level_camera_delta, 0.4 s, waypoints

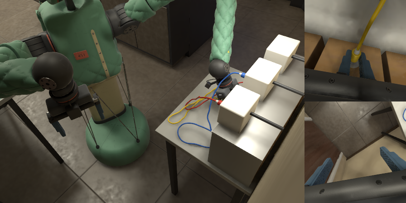R -266 561 414, 0 100 0, 90 0 44, 110. L 294 907 717, 38 87 -32, 65 0 76, 19. Base. Camera 974, -8 76 65, 99 10 0

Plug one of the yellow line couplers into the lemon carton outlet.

R500500500 L508500493500500500481 B500500500
